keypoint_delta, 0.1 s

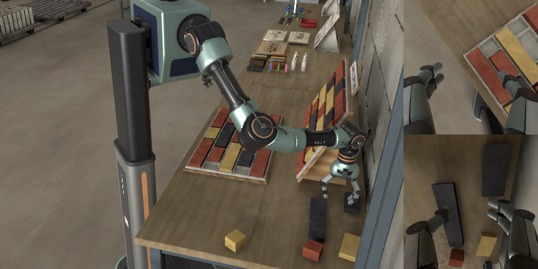R 467 866 1152, -1 100 2, 96 1 -28, 61, tips 0 -40 145, 12 39 147, -12 39 146. L 72 781 1886, 29 91 30, 58 8 -81, 102, tips 0 60 146, 12 -59 147, -12 -59 147. Base. Camera 1791, 0 48 88, 100 0 0

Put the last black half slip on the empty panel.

R533504521497500500505498497t500501500 L500500500503500497497500504t500500500i500500500m500499500
